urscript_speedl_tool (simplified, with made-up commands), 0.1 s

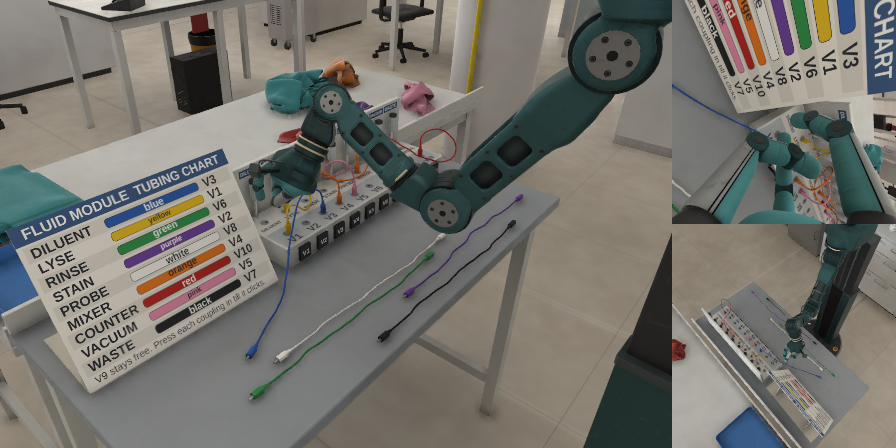R -133 549 938, -53 77 34, 7 -37 93, 27, tips 0 30 107, 15 9 152, -15 9 152. Base. Camera 1625, 0 54 84, 100 0 0

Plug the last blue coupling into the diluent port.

speedl(in_tool([0.003, -0.124, 0.011, 0.45, -0.20, 0.45]), a=5)
rq_move(209)
set_thumb([0.000, 0.000, 0.000])
set_index([0.000, 0.000, 0.000])
set_middle([0.000, 0.000, 0.000])
set_base([0.000, 0.000, 0.00])
